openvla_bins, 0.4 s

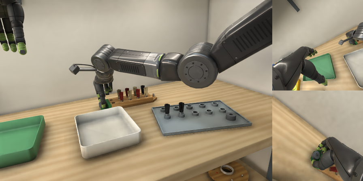R -140 50 774, 7 94 33, -35 -29 89, 25, tips 15 19 124, 15 75 126, 6 43 74, -10 40 66, -21 40 59. L -277 -103 450, 7 94 33, 56 24 -79, 96, tips 15 12 123, 21 -106 124, 4 -106 125, -13 -107 122, -28 -104 102. Camera 322, -7 -94 -33

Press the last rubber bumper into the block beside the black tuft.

127 123 126 128 128 128 68 128 128 128 128 128 128 128 128 128 128 128 128 128 128 128 128 128 128 128 128 128 255 128 128 128 128 128 128 128 128 128 128 128 128 128 128 128
